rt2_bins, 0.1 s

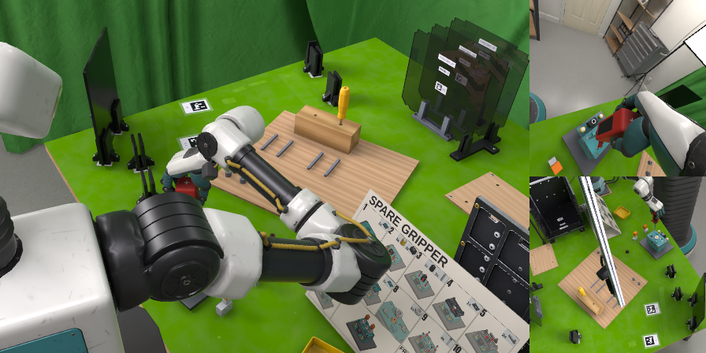R 399 -303 282, 0 1 -100, 64 77 1, 35, tips 7 22 123, 22 70 125, 5 75 126, -13 63 121, -28 67 109. Base. Camera -435 -99 1088, 69 -31 -66, -38 -92 3

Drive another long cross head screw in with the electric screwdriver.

0 128 129 128 128 128 128 200 128 128 128 128 128 128 128 128 128 128 128 128 128 128 128 128 128 128
